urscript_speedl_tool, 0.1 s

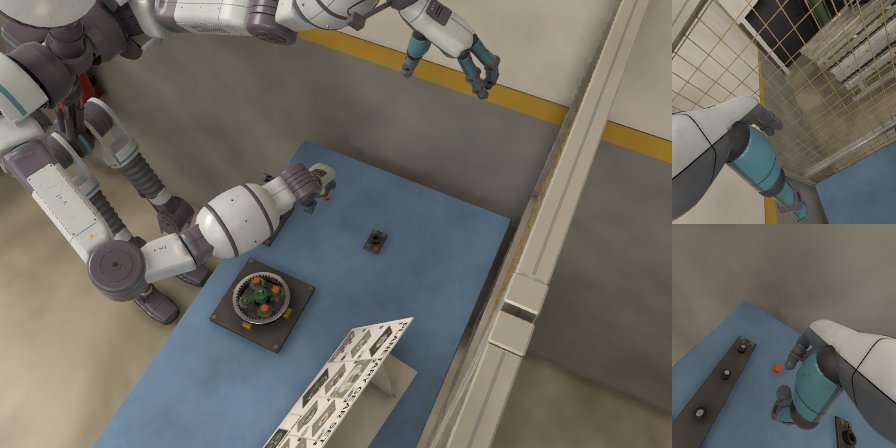R -61 1399 988, 0 100 1, 50 -1 87, 16, tips 24 33 133, 26 84 135, 9 54 93. L 187 790 820, 16 98 10, -90 10 43, 119, tips 21 14 152, 30 -130 154, 6 -130 154. Camera 1458, -1 84 54, 100 1 0

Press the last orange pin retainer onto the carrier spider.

speedl(in_tool([-0.010, 0.120, 0.042, 0.00, 0.01, -0.31]), a=5) # right
rq_move(221) # right
set_thumb([0.000, 0.000, 0.000]) # right
set_index([0.000, 0.000, 0.000]) # right
set_middle([0.000, 0.000, 0.000]) # right
speedl(in_tool([0.000, 0.000, 0.000, 0.00, 0.00, 0.00]), a=5) # left
rq_move(0) # left
set_thumb([0.000, 0.000, 0.000]) # left
set_index([0.000, 0.000, 0.000]) # left
set_middle([0.000, 0.000, 0.000]) # left
